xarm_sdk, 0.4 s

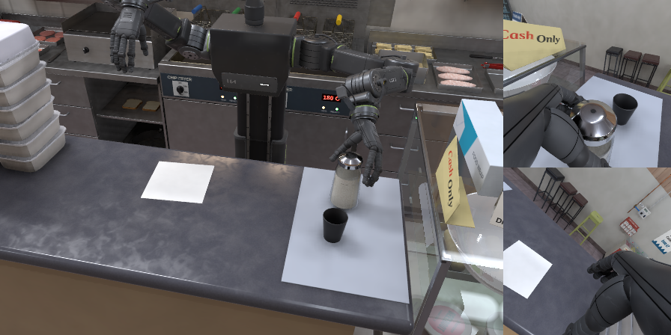R 555 -181 1472, 0 0 -100, 100 0 0, 81, tips 13 -10 103, 18 89 104, 3 89 105, -11 90 102, -24 88 86. L 664 348 1311, 49 -44 -75, -64 -77 3, 81, tips 13 10 103, 18 -89 104, 4 -90 106, -11 -90 102, -23 -87 86. Camera 1473 297 1900, -78 -17 -60, -21 98 1
right.set_servo_cartesian([554.7, -181.2, 1471.9, -179.9, 0.0, 90.0])
right.set_gripper_position(850)
right.move_thumb(12.5, -10.3, 103.3)
right.move_index(17.8, 89.0, 104.3)
right.move_middle(3.3, 89.5, 105.3)
right.move_ring(-10.6, 89.9, 102.2)
right.move_little(-23.7, 87.8, 85.8)
left.set_servo_cartesian([663.9, 348.5, 1311.1, 177.6, -41.1, -38.4])
left.set_gripper_position(850)
left.move_thumb(12.7, 10.4, 103.0)
left.move_index(18.2, -88.8, 104.4)
left.move_middle(3.7, -89.8, 105.5)
left.move_ring(-10.5, -90.4, 102.4)
left.move_little(-23.0, -86.9, 86.3)

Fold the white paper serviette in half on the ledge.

right.set_servo_cartesian([554.2, -180.8, 1472.2, -180.0, 0.0, 90.0])
left.set_servo_cartesian([621.1, 358.3, 1384.3, 179.0, -41.4, -43.9])
left.move_thumb(13.1, 11.0, 103.7)
left.move_index(18.1, -89.0, 104.5)
left.move_middle(3.8, -90.0, 105.5)
left.move_ring(-10.4, -90.3, 102.5)
left.move_little(-23.3, -88.3, 85.3)
